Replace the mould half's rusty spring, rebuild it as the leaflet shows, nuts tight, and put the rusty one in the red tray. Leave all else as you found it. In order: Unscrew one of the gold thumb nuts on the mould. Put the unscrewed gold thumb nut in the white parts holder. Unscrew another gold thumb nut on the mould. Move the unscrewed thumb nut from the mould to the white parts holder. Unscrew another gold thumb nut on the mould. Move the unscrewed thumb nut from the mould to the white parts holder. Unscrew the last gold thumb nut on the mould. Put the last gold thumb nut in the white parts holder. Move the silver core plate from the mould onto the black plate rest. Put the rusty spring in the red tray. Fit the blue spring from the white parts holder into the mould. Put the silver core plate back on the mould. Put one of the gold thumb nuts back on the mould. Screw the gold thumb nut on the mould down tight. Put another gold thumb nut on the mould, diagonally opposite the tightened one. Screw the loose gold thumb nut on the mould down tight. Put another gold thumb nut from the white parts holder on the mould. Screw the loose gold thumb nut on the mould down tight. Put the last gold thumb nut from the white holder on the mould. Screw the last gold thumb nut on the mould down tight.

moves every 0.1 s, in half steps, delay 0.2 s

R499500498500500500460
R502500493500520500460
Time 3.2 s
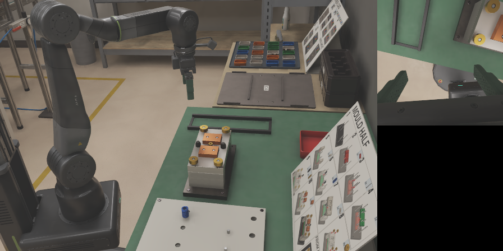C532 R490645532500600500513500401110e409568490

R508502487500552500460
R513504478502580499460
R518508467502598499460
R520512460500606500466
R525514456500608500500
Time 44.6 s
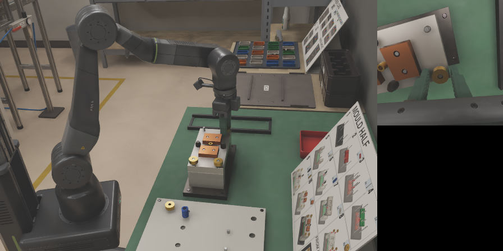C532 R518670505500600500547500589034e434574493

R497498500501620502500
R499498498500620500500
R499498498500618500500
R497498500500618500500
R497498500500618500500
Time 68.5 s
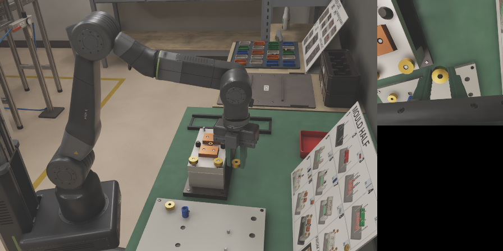C532 R522667451500600501587500451025e437575477

R504572432500610500500
R501570462500608500500
R499556486497596500500
R499538498497578500500
R498524504500544500500
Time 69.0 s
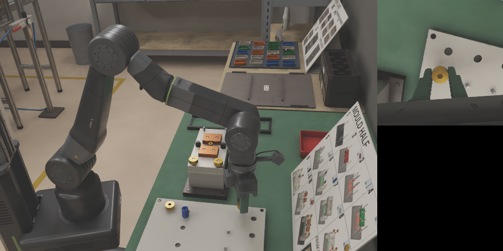C532 R523686432500600500496500400025e450582467

R500516503502514499510
hold
R497500502500500500500
hold
hold
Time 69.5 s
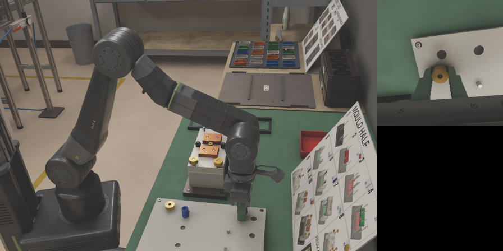C532 R523690432500600500476500403032e452583467

hold
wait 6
R498476501500532500500
R495454504500566500500
R487436512499590498500
R475428526500604500500
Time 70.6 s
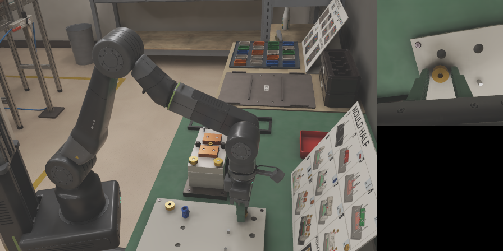C532 R523687432500600500460500408035e450582467

R457426547500608500500
R441434564500610500500
R432444576502610499500
R427454579503610500500
R424466582501610502500
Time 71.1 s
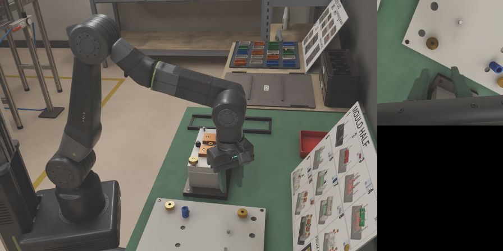C532 R515670442500600499404500472035e435574473

R424476582501610502500
R434492572502610499500
R449508555502608499500
R471524532501596502500
R490534510501578502500
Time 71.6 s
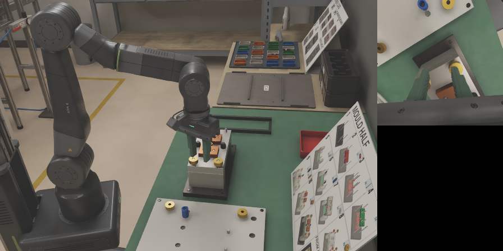C532 R496662463501600499427501568035e411568480

R500532500503546500500
R500522500502516499464
R498510501500502500500
hold
hold
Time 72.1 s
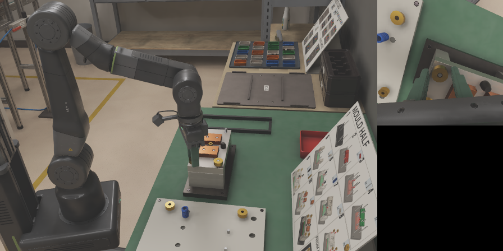C532 R492670467501600500476500597035e411568481

hold
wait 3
R498498501500450500500
R498498501500400500500
R498498501500380500500
R498498501500380500500
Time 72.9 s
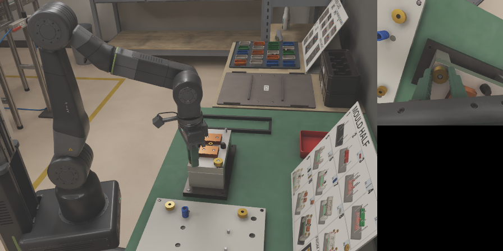C532 R492670467500600500463500593026e411568481

R498498501500380500500
R498498501499380498500
R498498501499380498500
R497498502500380500500
R497498502500380500500
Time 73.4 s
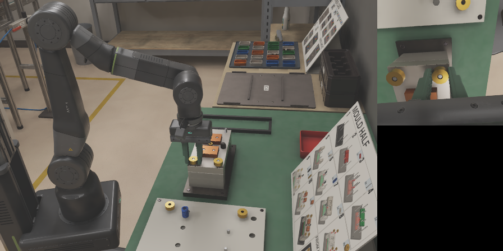C532 R492670467500600500400500507026e411568481

R497498502500380500500
R497498502500380500500
R497498502500380500500
R497498502499380498500
R497498502499380498500
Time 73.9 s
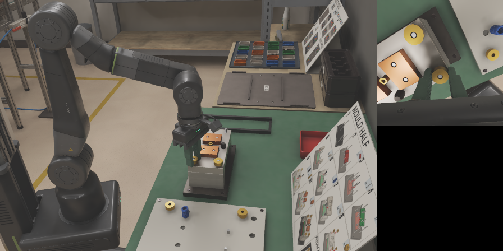C532 R492670467500600500451500413026e411568481

R497498502500380500500
R496498501498382501500
R497498500498382501500
R497498500497380500500
R497498500499380498500
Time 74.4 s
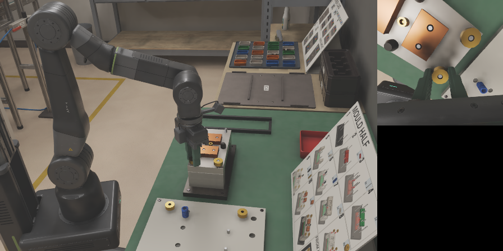C532 R492670467500600500557500418026e411568481

R497498500499380498500
R497498500499380498500
R497498500499382498500
R498498501499382498500
R498498501499382498500
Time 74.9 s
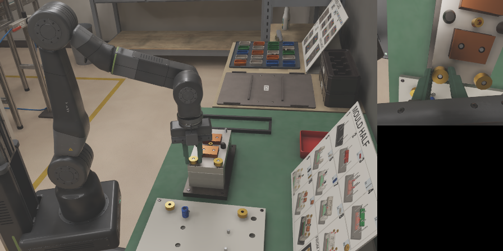C532 R492670467500600500596500528026e411568481

R498498501500380500500
R498498501500388500510
R498498501500432500508
R498498501500476500500
hold
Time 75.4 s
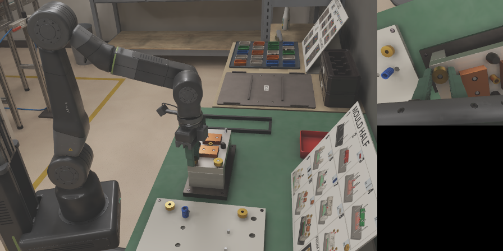C532 R492670467500600500530500595025e411568481

hold
hold
hold
hold
R500500500500508500500
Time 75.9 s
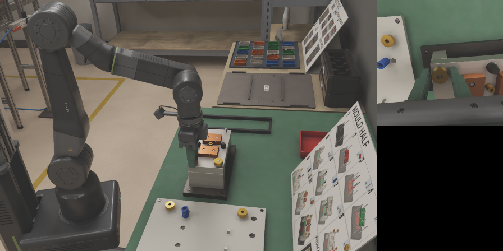C532 R492670467500600500520500598033e411568481

R500500500500550500500
R499500498500594500500
R497500500500614500500
R498500501500618500500
R500500500500620500500
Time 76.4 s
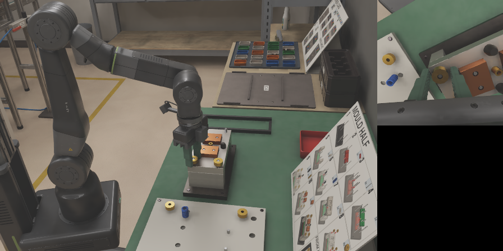C532 R492670467500600500562500578033e411568481

R500498500500620500500
R498498501500618500500
R498500501500618500500
R500500500500620500500
R500500500500620500500
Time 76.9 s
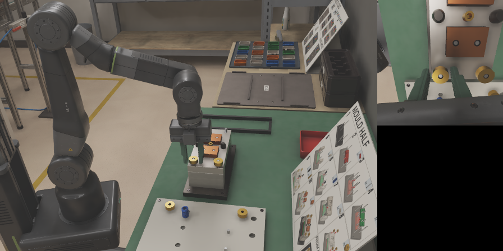C532 R492670467500600500597500478033e411568481

R498498501502618499500
R498500501502618499500
R499500498500618500500
R499500498501618502500
R498498501502620499500
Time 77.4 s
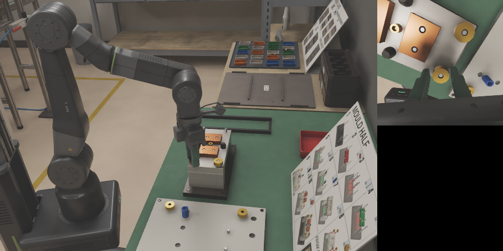C532 R492670467500600500522500402033e411568481

R498498501500620500500
R498500501500618500500
R500500500500618500500
R500498500502620499500
R500498500502612499466
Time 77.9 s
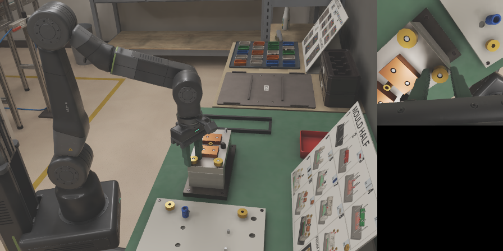C532 R492670467500600499415500447033e411568481

R498500501500568500500
R498500501500524500500
hold
hold
hold
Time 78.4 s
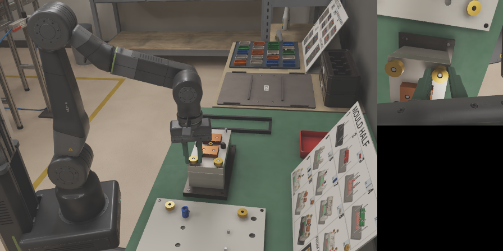C532 R492670467500600500400500498025e411568481

R497500500500492500500
R497500500500450500500
R497500500500404500500
R497500500500384500500
R499500498500382500500
R500500500500382500500
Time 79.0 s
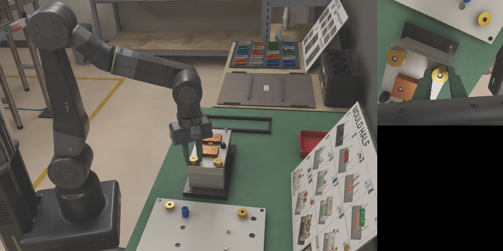C532 R492670467500600500412500452025e411568481

R500498500498382501500
R500498500497380500500
R500500500499380498500
R500500500500382500500
R498500501500382500500
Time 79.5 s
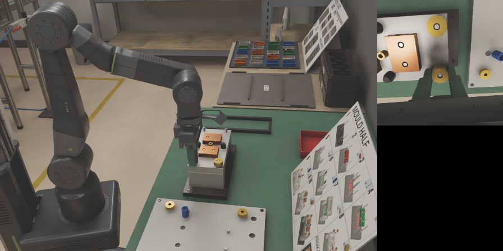C532 R492670467500600500494500400025e411568481

R498500501499380498500
R500498503499380498500
R500498503500382500500
R500498503499382498500
R500500503499380498500
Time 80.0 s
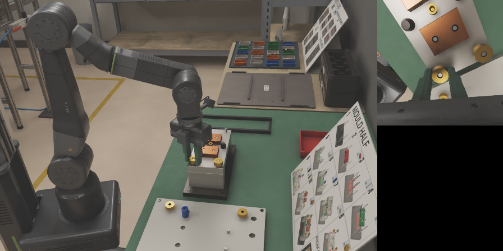C532 R492670467500600500587500451025e411568481

R497500502499380498500
R497500502500382500500
R497500502500382500500
R497500502500380500500
R497500502500388500510
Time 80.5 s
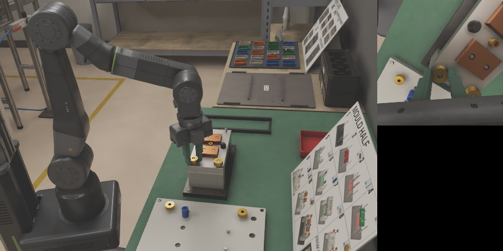C532 R492669467500600500575500566025e411568481

R497500502500430500509
hold
R497500502500496500500
hold
hold
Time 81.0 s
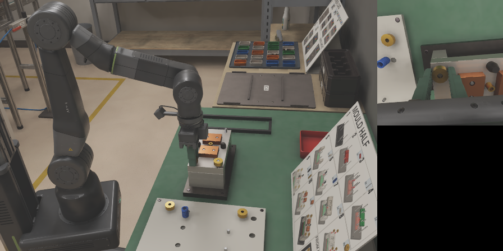C532 R492670467500600500519500598034e411568481

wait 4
R499500498
hold
hold
R500500500
hold
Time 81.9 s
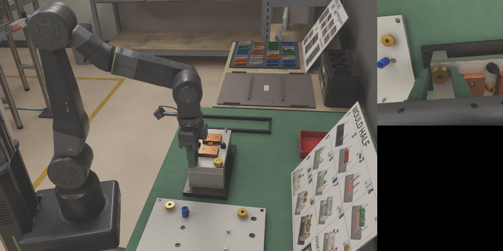C532 R492670467500600500519500598034e411568481

R500498500500508500500
R500498500500550500500
R498500501500596500500
R498500501500616500500
R500498500500618500500
R500498500500618500500
R498500501500618500500
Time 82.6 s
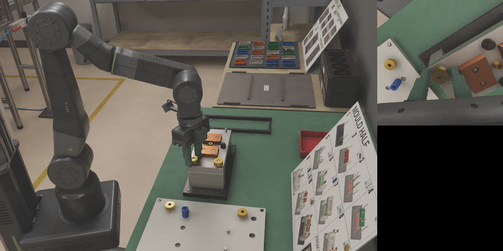C532 R492670467500600500571500570034e411568481

R498500501500618500500
R499500498502620499500
R499500498502620499500
R498498501501618502500
R498498501501618502500
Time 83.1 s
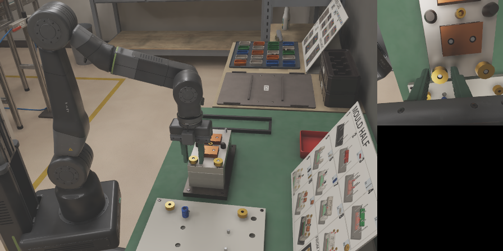C532 R492670467501600500594499467034e411568481

R500500500500620500500
R500500500500620500500
R498500501500618500500
R498500501500618500500
R498500501502618499500
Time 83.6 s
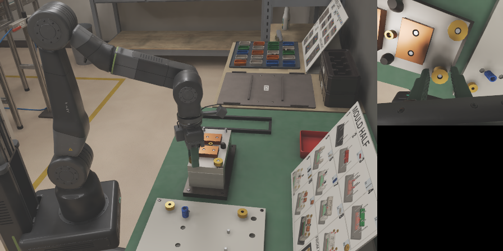C532 R492670467500600500511500401034e411568481

R500498500502618499500
R499498498500620500500
R500500500501620502500
R498500501502618499500
R498500501500618500500
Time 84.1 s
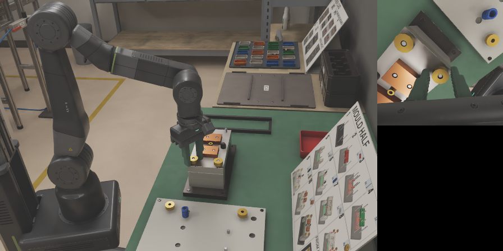C532 R492670467500600500410500457034e411568481

R497498500500618500500
R500500500500620500500
R500500500502612499466
R500500500500568500500
R497498500500524500500
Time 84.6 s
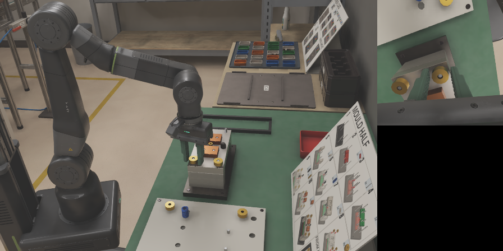C532 R492670467500600500416500554034e411568481

hold
hold
hold
R500498500500492500500
R500498500500450500500
R500498500500404500500
